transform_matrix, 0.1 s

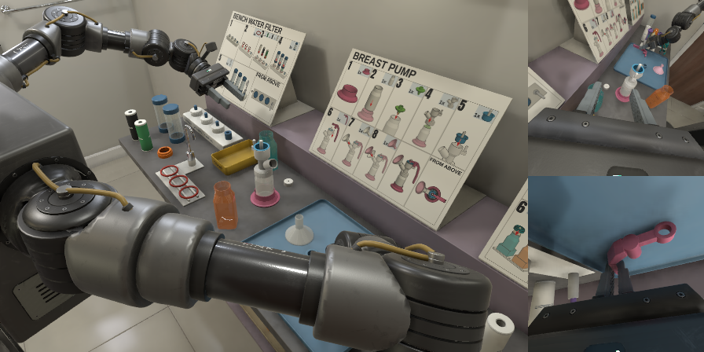R 530 -470 21, 63 -24 -74, 35 94 0, 8. L 662 129 242, 7 -88 -47, -100 -9 0, 51. Base. Camera -8 -644 710, 57 57 -59, 68 -74 -6
right matrix: -0.690 0.355 0.631 0.530 0.264 0.935 -0.237 -0.470 -0.674 0.003 -0.738 0.021; gripper: 0.008
left matrix: 0.043 -0.996 0.075 0.662 -0.465 -0.086 -0.881 0.129 0.884 0.003 -0.467 0.242; gripper: 0.051
base: 0.000 0.000 0.000

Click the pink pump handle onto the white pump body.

right matrix: -0.689 0.354 0.632 0.530 0.263 0.935 -0.237 -0.471 -0.675 0.003 -0.738 0.028; gripper: 0.000
left matrix: 0.043 -0.996 0.075 0.662 -0.465 -0.087 -0.881 0.129 0.884 0.003 -0.467 0.242
